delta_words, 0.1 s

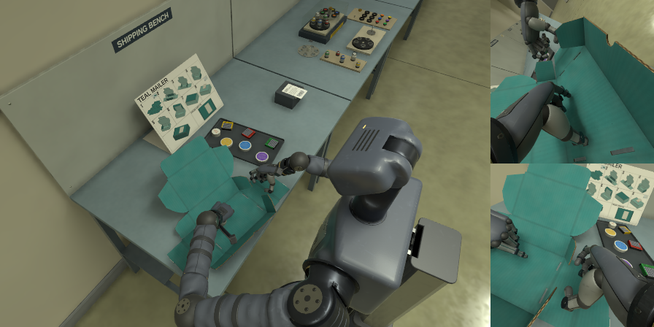R 50 1095 767, -29 91 -31, -74 -1 67, 30, tips 16 16 108, 16 78 108, 6 44 74, -10 40 66, -21 39 60. L -99 1136 632, -21 96 16, -60 0 -80, 62, tips 15 6 125, 15 -99 125, 6 -44 74, -10 -40 66, -21 -39 60. Base. Camera 1152, -1 77 63, 100 1 0

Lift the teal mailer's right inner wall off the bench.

R right 12 away 14 tipaway 4 ccw 12 tipleft 3 close 10t500510498i501490497m501500498r500501498l500500498 L left 1 down 15 near 5 tipright 1 close 15t509493502i502505501m500500500r500500500l500500500 B500500500
